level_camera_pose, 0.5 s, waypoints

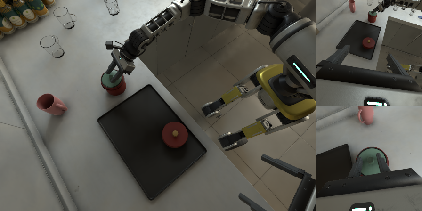R -215 601 369, -66 65 -37, -49 0 87, 42. L 243 427 -33, -64 55 53, 67 7 74, 110. Camera 1505, 0 94 35, 100 1 0
R446650342434565463451500587042 L561607242436555553567507574110

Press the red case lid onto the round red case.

R461645329441566454439500579042
